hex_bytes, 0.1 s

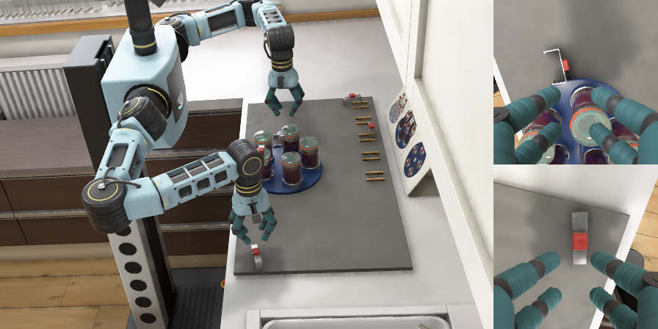R -75 982 1055, 1 100 1, -98 1 -19, 25, tips 19 -21 131, 19 21 131, -19 21 131, -19 -21 131. L 26 914 1494, 1 100 0, 98 -1 -22, 25, tips 19 21 131, 19 -21 131, -19 -21 131, -19 21 131. Base. Camera 1064, -6 59 80, 100 9 0

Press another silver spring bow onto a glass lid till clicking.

800800800800800800C5D8008008008008008008008008008008008008F777E8317FC8058D6C5A800800800800800800800800800800800800800800800
